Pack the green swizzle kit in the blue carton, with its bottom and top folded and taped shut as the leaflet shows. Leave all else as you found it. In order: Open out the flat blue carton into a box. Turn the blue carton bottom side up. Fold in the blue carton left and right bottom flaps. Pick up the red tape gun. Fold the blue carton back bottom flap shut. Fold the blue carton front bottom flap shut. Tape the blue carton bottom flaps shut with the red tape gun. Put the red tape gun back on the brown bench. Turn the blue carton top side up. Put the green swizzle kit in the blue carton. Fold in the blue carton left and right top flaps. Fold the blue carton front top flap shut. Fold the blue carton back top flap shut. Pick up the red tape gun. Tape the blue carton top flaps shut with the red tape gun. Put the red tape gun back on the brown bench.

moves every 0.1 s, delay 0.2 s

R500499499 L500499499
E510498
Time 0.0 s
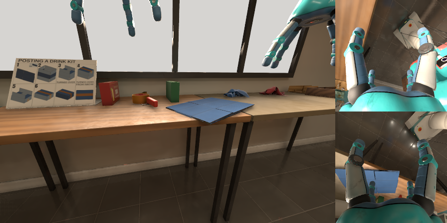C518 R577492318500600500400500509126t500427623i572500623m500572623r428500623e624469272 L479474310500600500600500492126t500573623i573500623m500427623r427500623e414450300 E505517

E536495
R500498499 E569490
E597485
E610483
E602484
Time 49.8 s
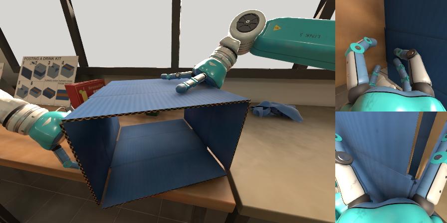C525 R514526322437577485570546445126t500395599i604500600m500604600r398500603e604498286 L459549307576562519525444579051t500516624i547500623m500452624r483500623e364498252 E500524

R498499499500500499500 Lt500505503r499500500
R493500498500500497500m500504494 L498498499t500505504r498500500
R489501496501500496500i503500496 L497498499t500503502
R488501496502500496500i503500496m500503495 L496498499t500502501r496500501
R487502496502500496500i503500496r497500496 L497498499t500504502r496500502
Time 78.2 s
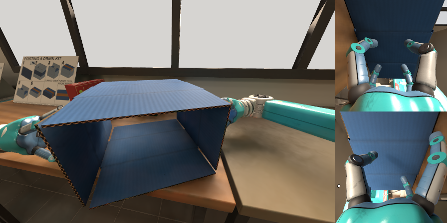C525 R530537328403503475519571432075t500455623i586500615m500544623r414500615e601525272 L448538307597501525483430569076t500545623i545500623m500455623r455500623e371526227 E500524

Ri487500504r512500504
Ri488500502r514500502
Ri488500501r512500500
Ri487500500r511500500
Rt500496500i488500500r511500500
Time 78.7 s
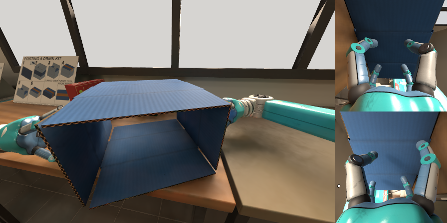C525 R530537328403503475519571432075t500456623i568500623m500544623r432500624e601525272 L448538307597501525483430569076t500545623i545500623m500455623r455500623e371526227 E500524

Rt500499500i488500500r511500500
Rt500501500i488500500r511500500
Rt500498500i495500500r509500500
Rt500499500i495500500r504500500
Rt500501500i496500500m500496500r503500500
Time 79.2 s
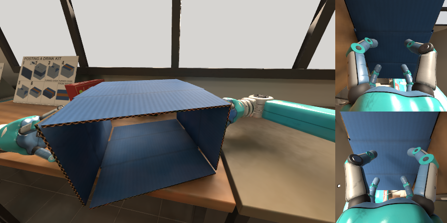C525 R530537328403503475519571432076t500454623i550500623m500544623r450500623e601525272 L448538307597501525483430569076t500545623i545500623m500455623r455500623e371526227 E500524

Rt500509499i487500499m500487499r511500499
Rt500504501i493500501m500493501r506500501
Rt500492503i509500503m500510503r491500503
Rt500475502i524500502m500527503r478500502
Rt500472499i527500500m500530500r471500499
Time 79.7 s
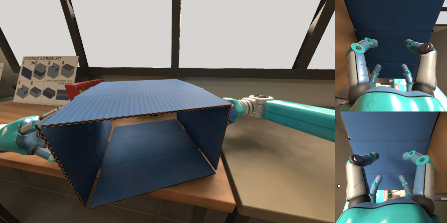C525 R530537328403503475519571432063t500459623i539500623m500536623r460500623e601525272 L448538307597501525483430569076t500545623i545500623m500455623r455500623e371526227 E500524

Rm500525497
Ri513500498m500514497r487500498
Rt500497499i507500498r495500498
hold
Rt500504499i497500499m500497499r504500499
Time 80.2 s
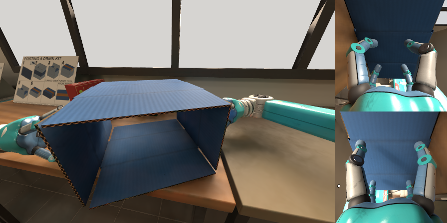C525 R530537328403503475519571432126t500429624i567500625m500569624r430500624e601525272 L448538307597501525483430569076t500545623i545500623m500455623r455500623e371526227 E500524

R498498499t500512500i489500500m500488500r511500500 L502498500
R496498499500499501500t500512500i489500500r512500500 L504498500
R495499498t500510500i489500500m500489500r511500500 L506498499
R496499498499499501500t500506499i490500499m500490499r511500499 L506498499
R496499498t500505500i490500500m500490500r511500500 L505498499501499500500
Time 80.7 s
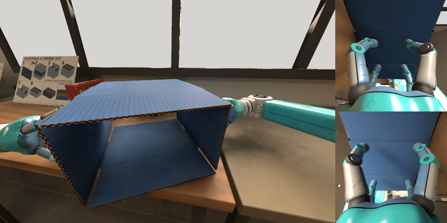C525 R529537328403502475519571432111t500438624i563500624m500562624r438500624e600525272 L449538307597501525483430569076t500545623i545500623m500455623r455500623e371526227 E500524

R495498499500499501500t500504500i489500500m500489500r511500500 L505498499
R494498499500499501500t500506500i495500500m500495500r505500500 L505497499
R495499499t500507500i496500500m500496500r505500500 L505497500
R496499499i500500499m500500499r501500500 L505498500
R497498498t500505500i485500498m500485498r515500498 L504499500
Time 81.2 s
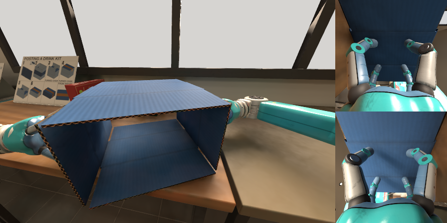C525 R526537327404500473519571432088t500447623i548500623m500548623r452500623e598525273 L452537307597500526482429568076t500545623i545500623m500455623r455500623e372527227 E500524

R497498498t500499500i497500500m500497500r501500500 L503498500
R497498498t500499500i498500500m500498500r501500500 L503498501
R496498499t500502500i504500501m500504501r495500501 L504498500
R496499499i504500500m500503500 L503499500
R496498498500500501500r497500501
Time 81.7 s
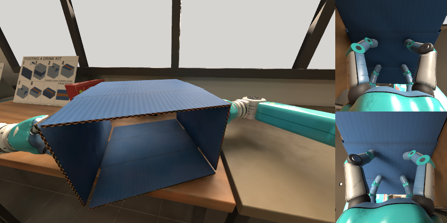C525 R524537327404500473519571432077t500452623i542500623m500542623r458500623e597526273 L454537308597500526482429568076t500545623i545500623m500455623r455500623e373528228 E500524

R496498498i504500501
R496498498500500500500i504500501m500502501r496500501
Rm500503501
R496497498i505500501 L503497500t500500499i501500501
R496491498r495500500 L503491500
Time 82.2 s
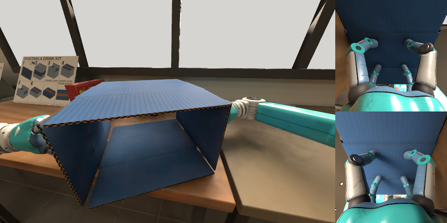C525 R524538327404500473519570432076t500455623i543500623m500544623r457500623e597526273 L454537308597500526482429568076t500545623i545500623m500455623r455500623e373528229 E500524

R497484498m500502500 L503484500
R497477498r494500500 L503477500
R497473497500501500500i504500500 L503473501500501499500
R496471496496502500500m500499500 L502471502496502498500
R496471495492502499500 L503470503492503497500
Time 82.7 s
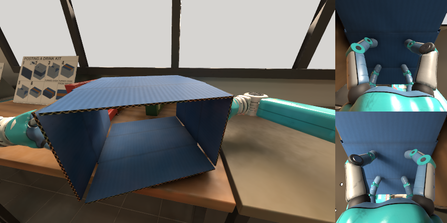C525 R525533327404500474519570431078t500455623i545500623m500546623r456500623e599525272 L454532308597501526482429568076t500545623i546500623m500455623r456500623e371525229 E500524

R497473496488502498500 L503472503489503497500
R497477496486502497500i502500500m500498500r497500501 L504476503486503496500t500500501i499500501
R497481496483502496500 L503481503483503495500
R497484495482503496500i501500500r498500501 L503484504482503495500r498500500
R497488495482503497500m500497500 L503489504482503496500i498500500
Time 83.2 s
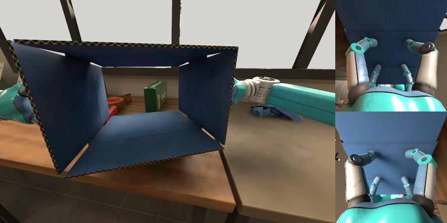C525 R525521326403500477518560422078t500455623i547500623m500546623r453500623e606522271 L453520310597501523483439577076t500545623i546500623m500455623r456500623e366517235 E500524

R497492495481503497500r499500501 L502492504481503496500r497500501
R497495496481503497500i500500501 L502494504481503496500i497500500
R497497496481503497500 L503496504481503496500
R498498495482503497500m500497500 L503498504481504497500
R497498495482503497500i499500500r500500501 L503497504481504497500
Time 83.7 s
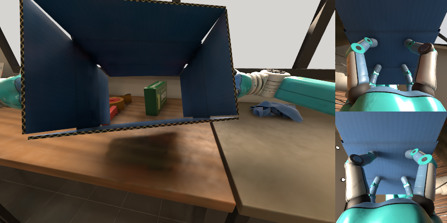C525 R525515325402500482517530406077t500455623i547500623m500546623r453500623e611519270 L453515312598500518483469594076t500545623i546500623m500455623r456500623e365511240 E500524

R497498496481503497500m500499500r501500500 L503497504481503497500
R497498496481503498500 L503498504481503497500
R497498495482503498500m500501500 L503498504481503498500
R497498495481503498500i498500500 L503497504481503498500
R497498495481503498500 L503498504481503498500
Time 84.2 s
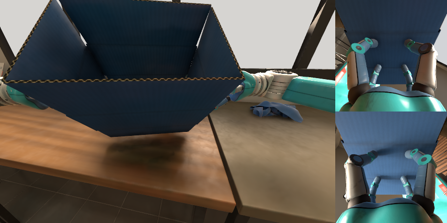C525 R526515323401500488512495401075t500455623i546500623m500544623r453500623e616518267 L453515315599500512488504599076t500545623i545500623m500455623r455500623e365508246 E500524

R497499495481503498500m500501500r502500500 L503498504481504498500
R497500496481503498500 L503499504482504498500
R497502496481502499500i497500500 L504500504482503499500
R497503495482502499500 L504502503482503499500
R497504495483502499500m500502501r503500501 L504503502483503499500r499500500
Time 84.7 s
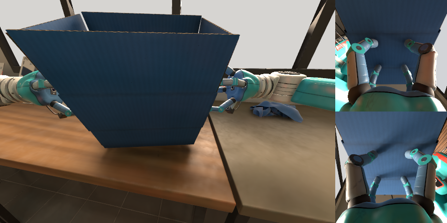C525 R526515322400500493506462408076t500455623i546500623m500544623r453500623e620515265 L453515317600500506494538592076t500545623i545500623m500455623r455500623e366504251 E500524

R497506496485502499500i497500501 L504505503485503499500i500500501
R497507496488502499500r504500501 L504506503488503499500
R497508496490502499500m500502500 L504507502490502499500
R496508497492501500500r504500500 L504507501492501500500
R496508498495501500500 L504507499496501500500
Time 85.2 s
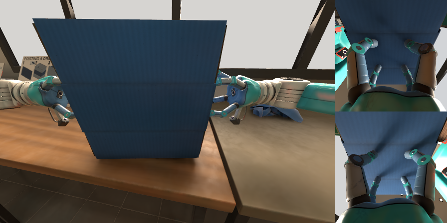C525 R526519321400500498502435424076t500455623i545500623m500544623r454500623e622515263 L453519320600500501499565576076t500545623i545500623m500455623r455500623e368504255 E500524

R496507498 L504506499i499500500
R496505498500500500500i497500500 L504504498
R496503498m500499500r503500500 L504503499500500499500
R497503499m500499500 L504502499
R498503499 L505502499
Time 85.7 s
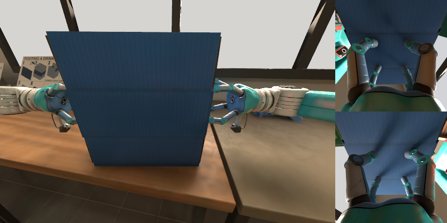C525 R526524320400500500500429430077t500455623i545500623m500546623r455500623e622516262 L453524320600501500500570571076t500545623i545500623m500455623r455500623e370505257 E500524

hold
R497500499i501500500 Li502500501r501500501
Ri503500500 Li503500501m500500501r502500501
Lr503500501
Ri504500500 L503500499i504500501
R499499499 L502500499i505500501r504500500
R501499499i505500501 L500499499r504500500
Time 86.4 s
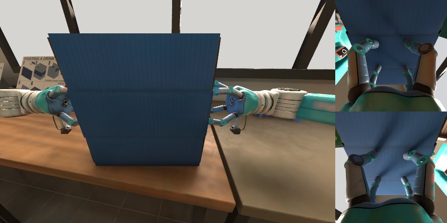C525 R526525320400499500500429429077t500455623i542500623m500545623r455500623e622517262 L453525320600500500500570571076t500545623i543500623m500455623r452500623e370506257 E500524

R504499499r503500500 L497499499m500501500r504500500
R507499500i502500500r501500500 L493498499i503500500r501500500
R510498500i499500500r498500500 L490498499i499500500r499500500
R513498499 L488498499i498500499
R515498499 L486498499
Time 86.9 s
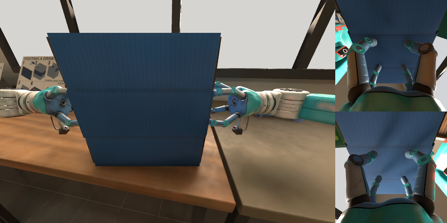C525 R528525320400500500500429430077t500455623i547500623m500545623r458500623e622517262 L451525320600500499500571571076t500545623i547500624m500455624r456500624e370506256 E500524

R514498500 L486498499
R508497499 L491498499
hold
R500498499
hold
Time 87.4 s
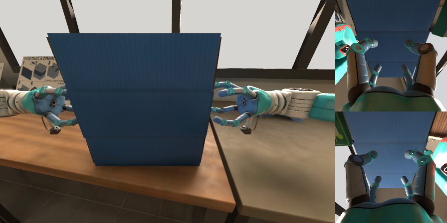C525 R534525320400500500500429430077t500455623i545500623m500545623r456500623e625516259 L445525320600500500500571571076t500545623i545500623m500455624r455500624e368505255 E500524

hold
R499496500e498500500 L500495500e500495502
R499491500e498495500 L500491500e501492501
R500486499e499487500 L500486500e502489500
R500481499e499481500 L500481499e502485499
R500477499e499478500 L500477499e501481499
R500473499e500476500 L500473499e500479499
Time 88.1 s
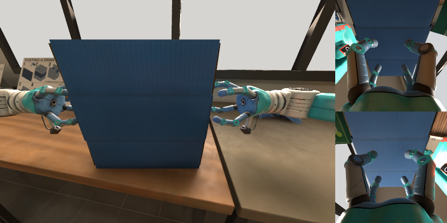C525 R534525320400500500500429430077t500455623i545500623m500545623r456500623e625515259 L445525320600500500500571571076t500545623i545500623m500455624r455500624e368504255 E500524

R500471499e501475500 L500471499e500478499
R500472499e501475501 L500472499e500478499
R500478499e500478500 L500478499e501481500
R500479499e499480500 L500479499e501482500
R500478499e499479500 L500478500e501481500
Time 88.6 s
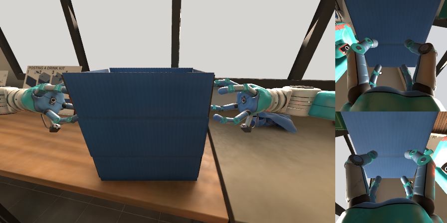C525 R534523320400500500500429430077t500455623i545500623m500545623r456500623e625515259 L445523320600500500500571571076t500545623i545500623m500455624r455500624e369505254 E500524

R500478499e499479500 L500478499e501480500
R500477500e499478500 L500477499e501480500
R500477500e500478500 L500477499e501480499
R500476499e500478500 L500476499e501479500
R500476499e500478500 L501477499e501479500
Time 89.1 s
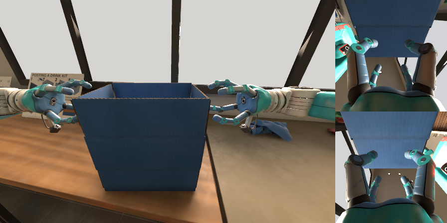C525 R534524320400500500500429430077t500455623i545500623m500545623r456500623e625514259 L445524321600500500500571571076t500545623i545500623m500455624r455500624e369505254 E500524

R500477499e500478500 L501477499e501480500
R500479499e500479500 L500478499e501480500
R500479499e500480500 L499479499e501481500
R500478499e500480500 L500479499e501481500
R500477499e500479500 L500477499e501481500
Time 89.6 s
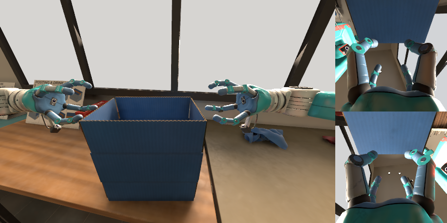C525 R534524321400500500500429430077t500455623i545500623m500545623r456500623e625515259 L445524321600500500500571571076t500545623i545500623m500455624r455500624e369507254 E500524

R500476499e500478500 L500476499e500480500
R500478499e500479500 L500478499e501480500
R500478499e500479500 L500478499e501480500
R500479499e499479500 L500478500e501481500
R500482499e499480500 L500481499e502482500
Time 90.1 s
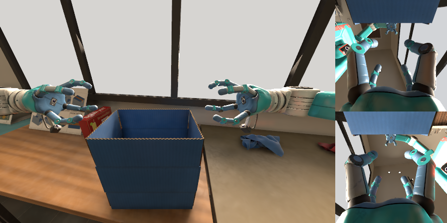C525 R534524321400500500500429430077t500455623i545500623m500545623r456500623e625515259 L445524321600500500500571571076t500545623i545500623m500455624r455500624e370507254 E500524

R500487499e499485500 L500487499e502487500
R500492499 L500493499
hold
hold
hold
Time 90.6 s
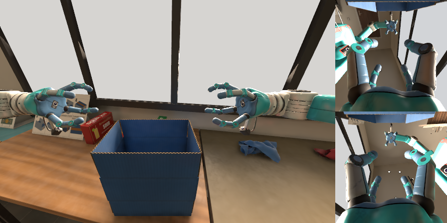C525 R534526321400500500500429430077t500455623i545500623m500545623r456500623e624515259 L445526321600500500500571571076t500545623i545500623m500455624r455500624e370509254 E500524

hold
hold
E502508
E509531
E517558
E523575
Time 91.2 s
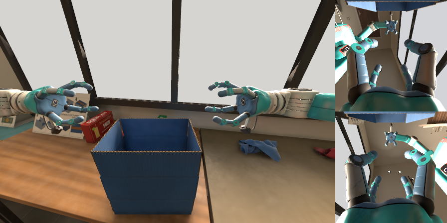C525 R534526321400500500500429430077t500455623i545500623m500545623r456500623e624515259 L445525321600500499501571571076t500545623i545500623m500455624r455500624e370508254 E500524

E521570
hold
hold
hold
hold
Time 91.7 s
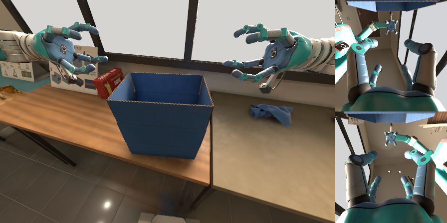C544 R542518320400500509494429430077t500455623i545500623m500545623r456500623e627508250 L454518328600500490507571571076t500545623i545500623m500455624r455500624e373501268 E506543

hold
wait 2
R501508499500500494500t500506500i494500500m500494500r506500500 L498508499501500506500t500494500i494500500m500506500r506500500
R503518499499500488500t500512500i488500500m500488500r512500500 L497518500501500512500t500488500i488500500m500512500r512500500
R504522499499500486500t500512500i488500500m500488500r512500500 L496521500501500514500t500488500i488500500m500512500r512500500
R503522499499500486500t500512500i487500500m500488500r512500500 L496521500502500514500t500487500i488500500m500513500r513500500
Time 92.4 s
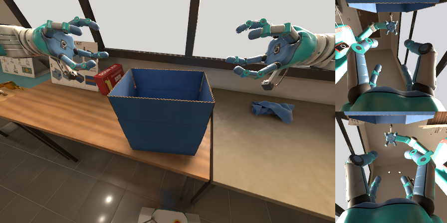C545 R543518320400501509493429430076t500455623i545500624m500545623r456500623e627507250 L455518328600501490507571571076t500545624i545500623m500455624r455500624e373500269 E506544

R503522499498500485500t500513500i487500500m500488500r512500500 L496522499502500514500t500487500i488500500m500513500r513500500
R503521499498500485500t500513500i487500500m500488500r513500500 L496523499502500514500t500487500i488500500m500513500r513500500
R503522498499500486500t500513500i487500500m500488500r513500500 L497523500501500515500t500487499i488500500m500514499r514500499
R503522499499500486500t500513500i486500500m500487500r513500500 L498522500501500515500t500488499i487500500m500514499r514500499
R502521500499500486500t500506499i493500499m500488499 L499520500502500514500t500494499i488500499m500507499r507500499
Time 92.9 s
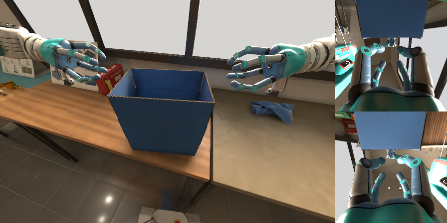C545 R545533319405529509473432432036t500476624i526500624m500526623r475500624e630500253 L452533328595529491487567573035t500523624i526500623m500475624r475500624e373496270 E506544

R500519500499500487500t500505499i493500499m500494499r507500499 L500519499502500512500t500495500i494500500m500506500r506500500
R496517499499500489500i496500499r503500499 L504517499501500511500t500499500i498500499m500502499r502500499
R491514499499500490500t500507497i490500495m500493496r508500495 L508515499501500510500t500494497i491500495m500511495r510500495
R484509501499500493500t500501500i498500500m500498500r502500500 L515509499501500507500t500499500i497500500m500502500r502500500
R480504501500500496500t500503498i493500497m500493497r507500497 L520505498500500504500t500495498i492500497m500508497r508500497
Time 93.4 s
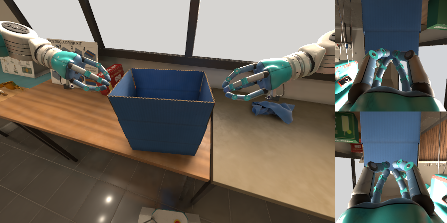C545 R545544320413549508459438433012t500488623i514500623m500513623r487500623e629495258 L452544329587549491473561574011t500512623i513500623m500487623r487500623e374493273 E506544

R485501500500500498500t500508496i487500493m500487493r513500493 L514501498500500502500t500491495i486500492m500514492r514500492
Rt500500501i499500500m500500501r501500500 L505499498t500502501i502500501m500498501r498500501
Rt500503498i494500497m500495497r506500497 Lm500496502r496500502
Rt500497501i504500502m500503502r496500502
R499498499t500498501 L501498499
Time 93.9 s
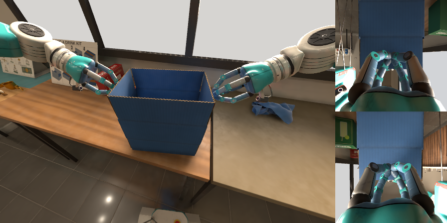C545 R538549320418557507453442433002t500492622i507500621m500508621r493500621e625494263 L459549328582557491467558574001t500508621i507500621m500493621r493500621e376493277 E506544

R495498500 L505498499
R491498500500500499500m500501501 L509497498500500501500
R488497500500500496500 L512496497501500504500
R487496500500500493500 L513496497501500507500
R487496500499500492500 L513496498501500508500
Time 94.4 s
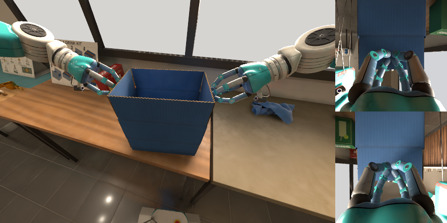C545 R536549320419558507453442434007t500490623i510500623m500510623r490500623e624494264 L461549328581558492467558574008t500511623i510500623m500490623r489500623e377493277 E506544

R484497500499500492500 L516497497501500508500r498500502
R479498499499500492500m500505503r496500503 L521499496500501508500m500495503r496500503
R474500499499499492500r494500504 L525501495500501508500m500494504r494500504
R469502499499498492500m500508505r493500505 L530503493500502507500m500492505r493500505
R500499501500500500500t500499500i501500500m500510505r491500506 L500500501500500500500m500491505r492500505
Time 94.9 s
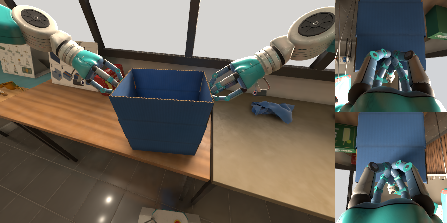C545 R534549321427568508444449435003t500490623i511500623m500506620r494500620e621484271 L463548328573569494458551575003t500511623i511500623m500494620r494500620e379486282 E506544

R500500501500500503500m500511506r490500506 L500500501499500497500m500490506r491500506
Rm500511505r491500505 Lm500490505
Rm500504502r496500501 Lm500496502r498500501
R495498498 L504498497
Rm500505502
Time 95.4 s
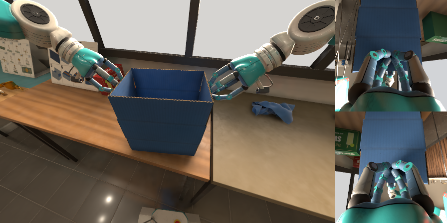C545 R535549322432573508441452435008t500489623i511500623m500510623r490500623e620481272 L462548329568573495454548574007t500511623i511500623m500490623r490500623e379484282 E506544

R497498498500499502500 L503498498500501499500
R502499496501499507500r495500502 L501499497500501496500m500494502r496500501
R508500495501499511500m500506502 L499500496499501492500
R511498495501498510500m500506502r495500502 L496500495499501490500m500494502r496500501
R510494496502496507500m500502500r499500500 L494500497499501491500r499500500
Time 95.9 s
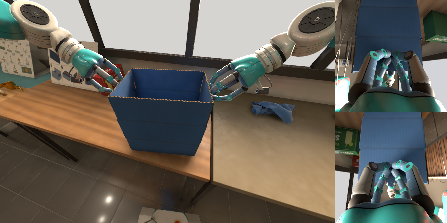C545 R535549321429570508443450435008t500489623i512500623m500510623r490500623e621484270 L462549329570572494455549575007t500511623i511500623m500491623r490500623e379485282 E506544

R506490497503495502500m500498499r502500499 L493500497499501491500m500501499r502500499
R503488498503494496500m500496499r503500499 L494500498499501491500m500503499
R499485499503492492500 L496499498
R496483499503491490500 Lm500502499
R494482500503491489500
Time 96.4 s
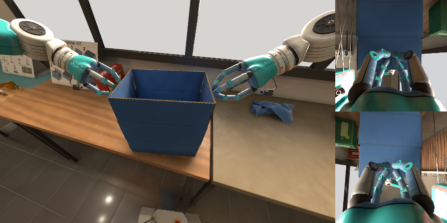C545 R539546320424564505452448429011t500489623i512500623m500513624r487500624e625487266 L460549327581559491466558574011t500511623i511500623m500487624r488500623e377492277 E506544

R495483500503492488500 Lm500501500
R495483500504491488500
R495482499504491488500
R493483499503491488500
R491484499503491489500
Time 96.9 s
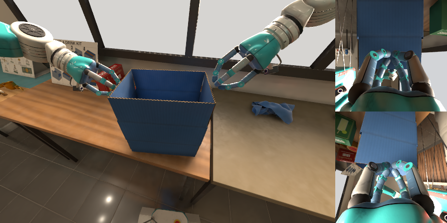C545 R537538320438578498456463419009t500489623i512500623m500511623r489500623e620475273 L460549327581558491467558574009t500511623i511500623m500489623r489500623e376493277 E506544

R489488500503492489500
R486490501504492489500
R484493502504491488500
R481495501503491488500
R480496500503491488500
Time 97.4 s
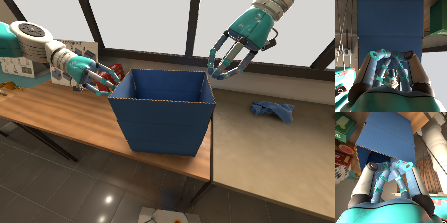C545 R532532320456590495463477410009t500489623i512500623m500511623r489500623e611465280 L460549327581558491467558574008t500511623i511500623m500489623r489500623e376493277 E506544

R479497500504491489500
R480497501504491489500
R479497502504491488500
R479496502504492489500
R479498501503492489500
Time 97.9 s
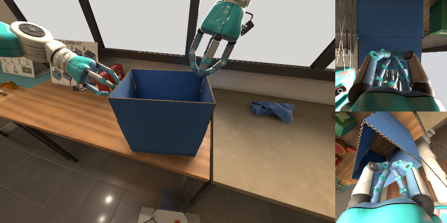C545 R522531321478597495476490404009t500489623i512500623m500511623r489500623e594459288 L460549327581558491467558574008t500511623i511500623m500489623r489500623e376493277 E506544

R482501500503493491500
R483506500503494492500
R486511500502496494500
R489515499501497497500
R492519498
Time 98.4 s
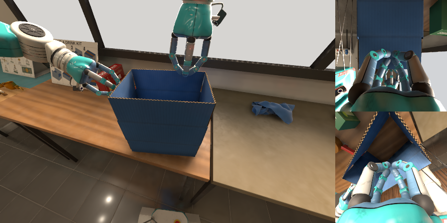C545 R512532322496600499488499401009t500489623i512500623m500511623r489500623e576457291 L460549327581558491467558574008t500511623i511500623m500489623r489500623e377493277 E506544

R494522498
R495523498
R496523498
R498522499
R499523499
